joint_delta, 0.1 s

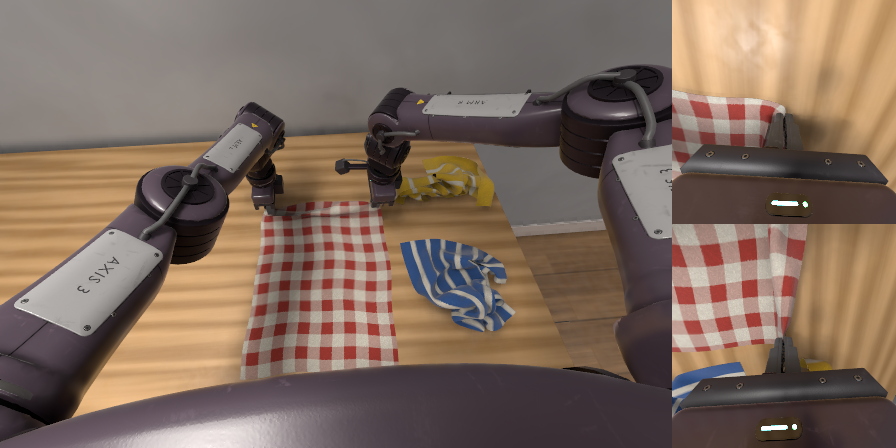R joints 88 23 -117 71 -59 1 52, 580 -151 885, 12 0 -99, 99 -2 12, 2. L joints 71 -10 -121 7 -67 23 26, 622 117 834, 0 1 -100, 100 -2 0, 2. Torso joints 814. Base. Head -6 57. Camera 127 -8 1511, 53 -5 -84, -10 -100 0

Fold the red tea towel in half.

R500500500500500500500502 L499501499503501500502502 B500500500
